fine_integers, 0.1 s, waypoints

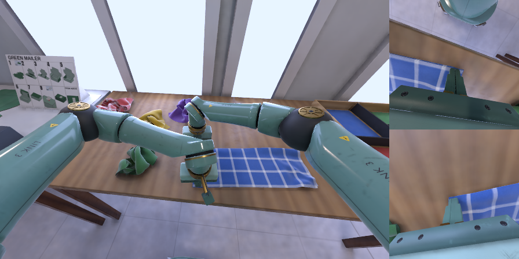R 542 27 15, -7 0 -100, 11 -99 0, 0. L 391 11 15, 7 0 -100, -11 99 0, 0. Base. Head 5 45. Camera 191 7 494, 70 6 -71, 9 -100 0
54155,2731,1464,-31343,-1748,1027,0,39075,1096,1493,-1645,30697,0,0,0,0,0,855,7871

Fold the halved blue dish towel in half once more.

54148,2735,1862,-31376,-1742,1125,28,39078,1100,1893,-1684,30678,20,472,27,48,-1,871,7884
